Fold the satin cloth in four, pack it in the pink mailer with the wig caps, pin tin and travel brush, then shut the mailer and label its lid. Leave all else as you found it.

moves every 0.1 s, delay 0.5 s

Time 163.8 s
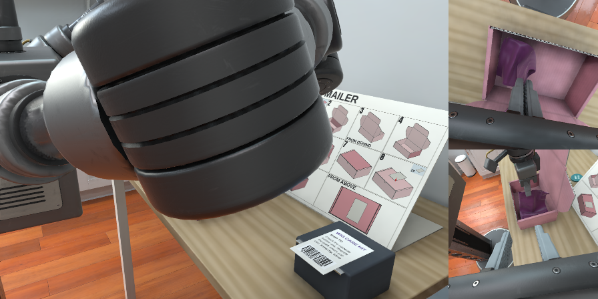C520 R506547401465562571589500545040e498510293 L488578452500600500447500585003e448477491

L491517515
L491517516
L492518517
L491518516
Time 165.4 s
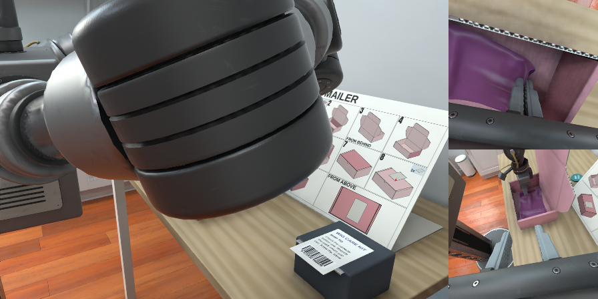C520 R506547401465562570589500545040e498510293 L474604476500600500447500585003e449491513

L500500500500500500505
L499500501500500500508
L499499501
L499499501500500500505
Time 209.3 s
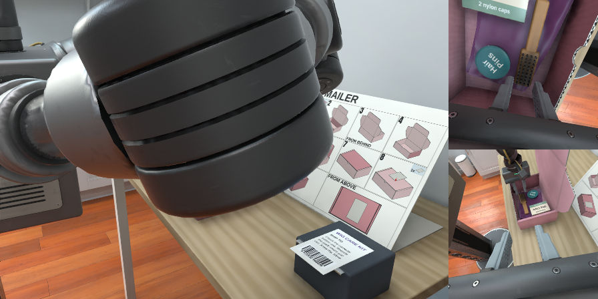C520 R506547401465562570589500545040e498509293 L470597472500600500414500449033e448497522

L494464521491500495500e454489532
L492463527492500495500
L492464529492500496500
L494467528492500496500
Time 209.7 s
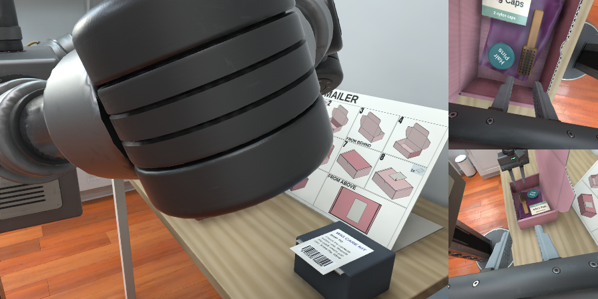C520 R506547401465562570589500545040e498509293 L470582474504600494414500449033e436489530

L498473526492500495500
L502478525492500495503
L507483524492500496500
L510487524493500496500
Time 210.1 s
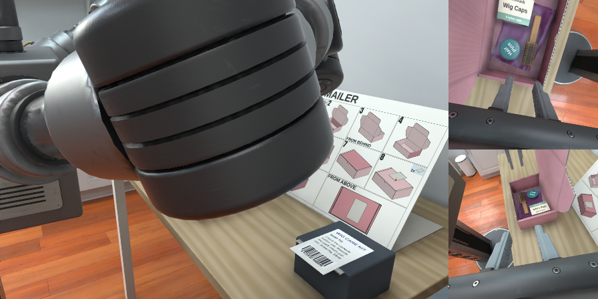C520 R506547401465562570589500545040e498510293 L467567484511598482414500449033e416485543

L514491525493500496495
L517492527493500496494
L518495525493500496500
L518497520494500496500
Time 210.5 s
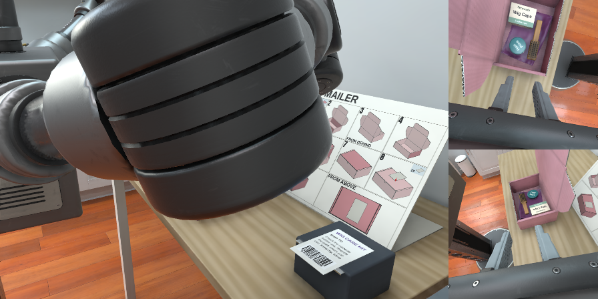C520 R506547401465562571589500545040e498510293 L467557493517594472414500449033e404488551

L515499513e502503501
L512501509e505499498
L510504505500500500500e506499498
L508507504
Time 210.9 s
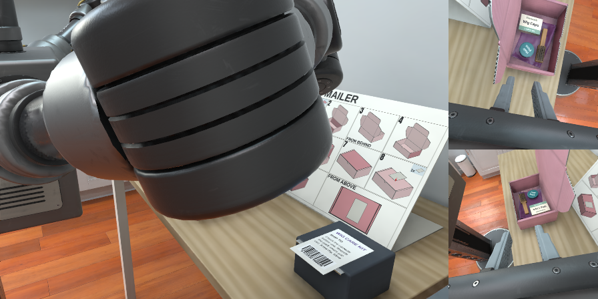C520 R506547401465562571589500545040e498510293 L473552505523589461414500449030e397494556

L505505502
hold
hold
hold
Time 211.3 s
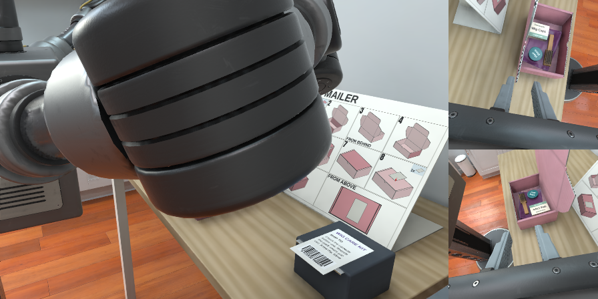C520 R506547401465562570589500545040e498510293 L478551510525587457414500449030e398495556

hold
L501508497500500500503
L503515494500500500496
L504519492
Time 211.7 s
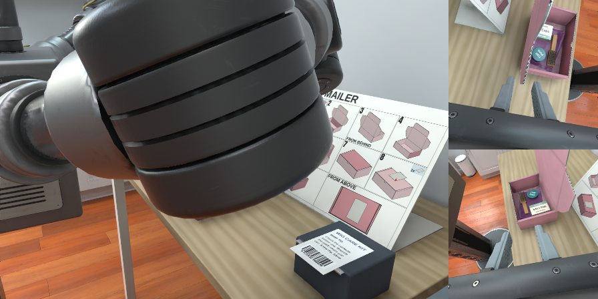C520 R506547401465562570589500545040e498510293 L481553511525587457414500449030e400495556

L505519491
L505520490500500500494
L505518491500499500494
L502511494500498500500
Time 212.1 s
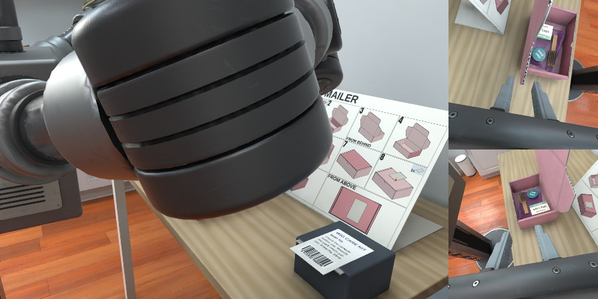C520 R506547401465562570589500545040e498510293 L481555510525587457414500449033e401497556

L499503497500496499494
L498499498500494499500
L498499498500493500495
L498500498500490500500
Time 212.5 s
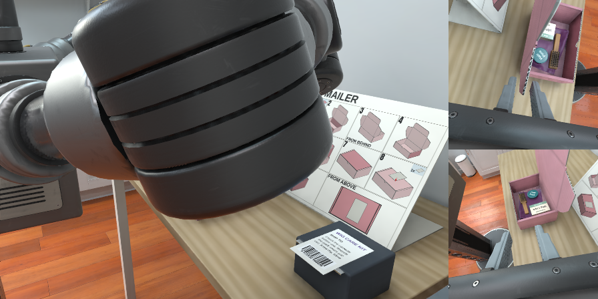C520 R506547401465562570589500545040e498510293 L483564507525587457414500449020e405500557

L497500497500487500500
L495500496500484500500
L495499496500481500500
L495500495500480500500e495494499
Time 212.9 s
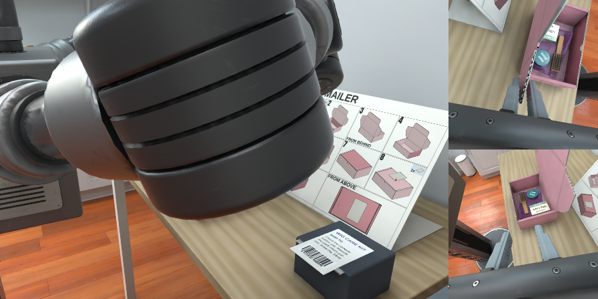C520 R506547401465562570589500545040e498510293 L483565505528587458417500445014e405501557

L496500495500480500497
L497500494500481500500
L497500494500480500500
L497500494500480500506
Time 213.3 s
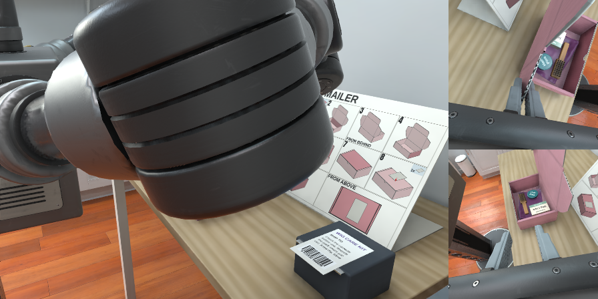C520 R506547401465562570589500545040e498510293 L482565504534587464428500431008e402502558

L498500494500480500500
L498500494500480500500
L498500493500481500500e516480483
L499499493500481500497
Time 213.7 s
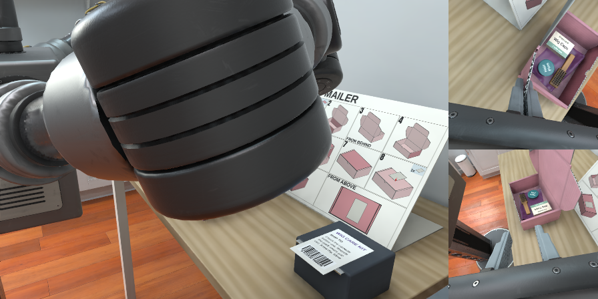C520 R506547401465562570589500545040e498510293 L480565502543587475450500414003e402499557

L499499494500480500500
L500500493500480500500
L501500493501480500509
L501500493501480501500
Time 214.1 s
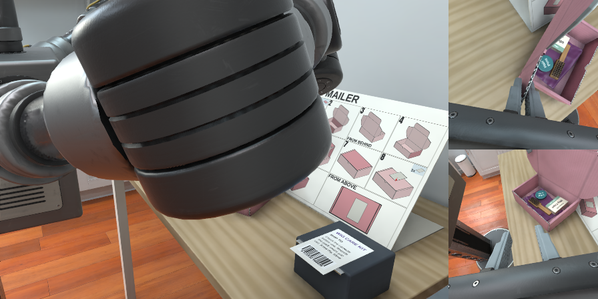C520 R506547401465562570589500545040e498510293 L479565500549587488477500403008e406494554

L502500494500480501500
L503500494500480500500
L503501494500480500500e521482464
L502501494500480500500e517476458
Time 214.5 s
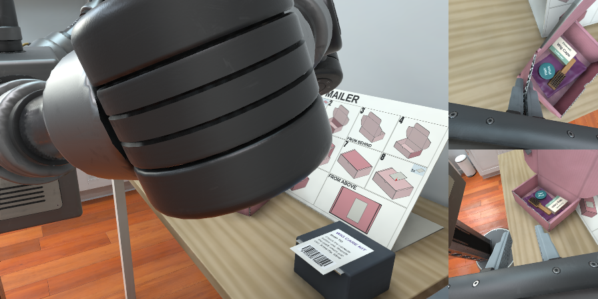C520 R506547401465562570589500545040e498510293 L479565497550586501504499400003e414486545

L502501494500480501500e514479458
L504500495501480500500
L505500495500480500500
L505500496500480500500e514493468
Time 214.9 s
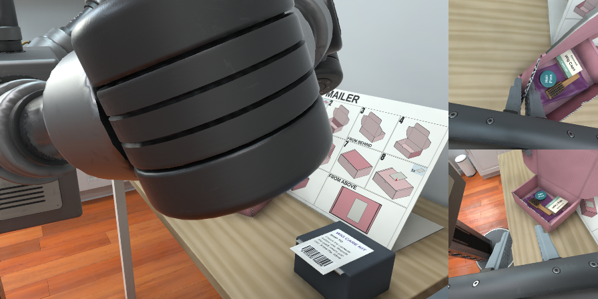C520 R506547401465562570589500545040e498510293 L480565494547586517535499406008e425477529

L504500495500480500500e510489463
L505500495500480500500e510492465
L505500496500481500500
L505500497500484501500
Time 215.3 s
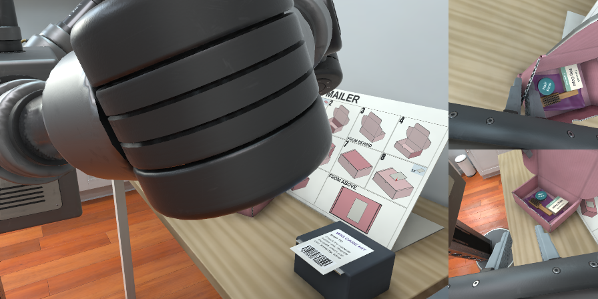C520 R506547401465562570589500545040e498510293 L481565492541586529557500418008e430471517

L503500499500487501500
L502500499500492500500
hold
hold
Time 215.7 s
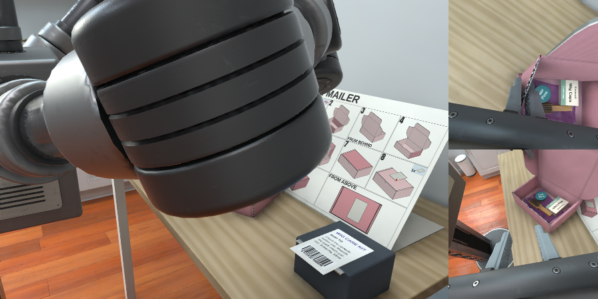C520 R506547401465562570589500545040e498510293 L482565490532587539578499438008e435468503

hold
hold
hold
hold
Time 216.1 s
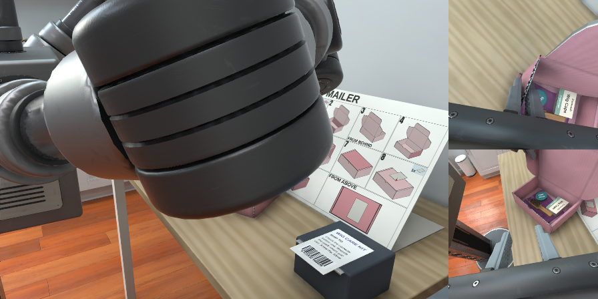C520 R506547401465562570589500545040e498510293 L484565489523587544589500454008e438469498

L501500500
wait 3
L499501501500504500508
L498501502500508500520
L497500503500511500500
L496500503500513500516
L495500503500515500500
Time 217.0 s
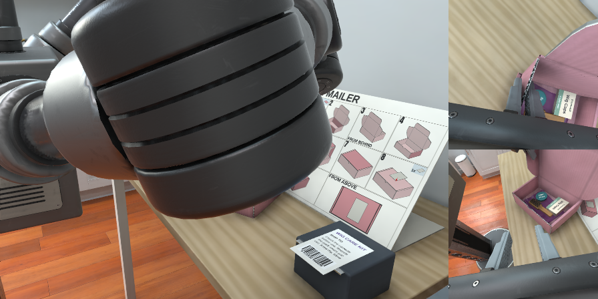C520 R506547401465562570589500545040e498510293 L484565489523587544589500454007e438469497

L496499504500514500504
L497499503500513500500
L497500502500510500500e492498510
L498500501500506500500
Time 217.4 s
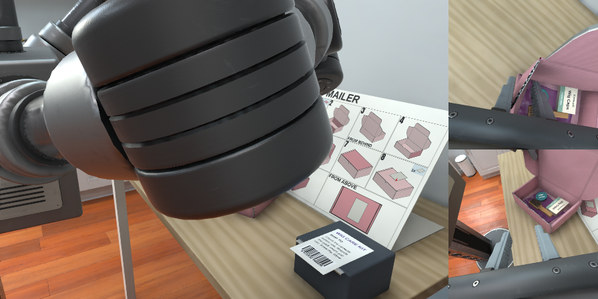C520 R506547401465562570589500545040e498510293 L483565490528587541583500444034e437468500

hold
hold
hold
R502508510498495499503 L500500500500500500510
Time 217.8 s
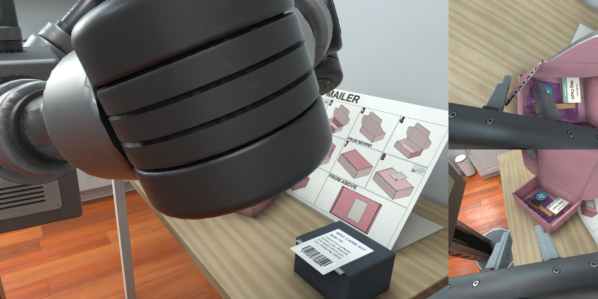C520 R506547401465562570589500545040e498510293 L482565491536587534569500427042e432468508

R504517520497490497500 L500500500500500500520
R506523526496488496500
R506523525496488496493 L500501502500500500522
R505525523495488496500 L499499500
R505527522496488496500 L499499499500500500510
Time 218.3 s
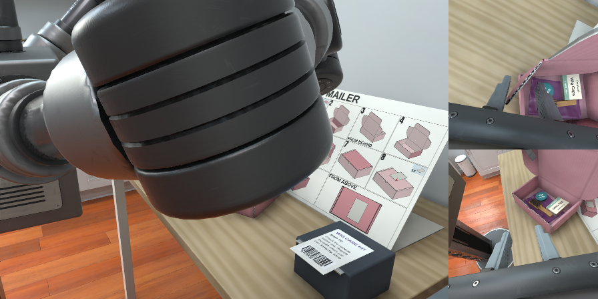C520 R506547401465562570589500545040e498510293 L482565491537587534568500426042e431467509

R505530523496488496500 L500499499
R506531524496488496500e521501546 L501500500500500500510
R506533525496488496500e520504548
R505534525496488496500 L500500500500500500509
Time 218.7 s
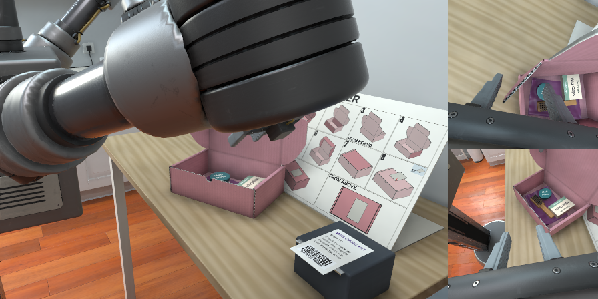C520 R509557411456568559580499560036e510502311 L482565491537587534567500426071e431467509

R505536523496489496503
R505535521496489496500
R504523513497493497500
R501508505499498498495
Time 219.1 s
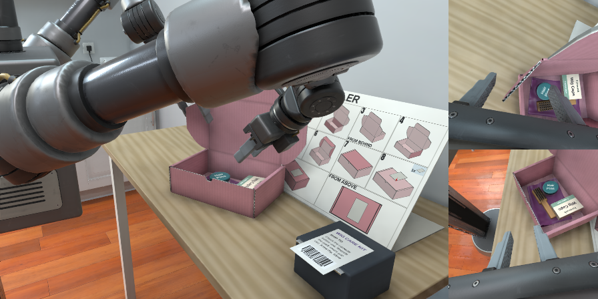C520 R511568419451573548569499572036e516501326 L482565491537587534567500426091e431467509

R500500499
hold
R500500499500500500500
L500500501
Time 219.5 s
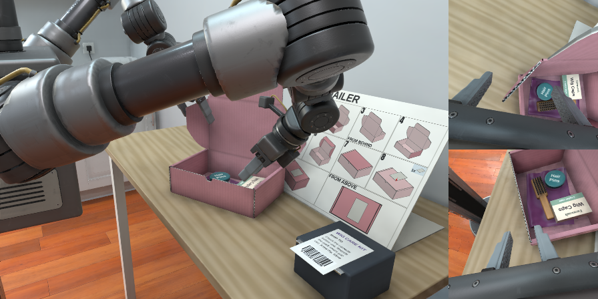C520 R513584430448578534554500584039e523504350 L482565491537587534567500426100e431467509

R500500501
hold
hold
hold
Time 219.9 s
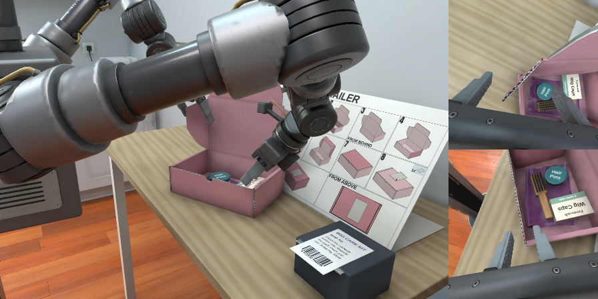C520 R513584430448579533554500584034e523504350 L482565491537586534567500426100e432467509

hold
R501500500 L502500501 B499500501
R503500501 L504500501 B497500502
R505500502 L505500502 B494500503
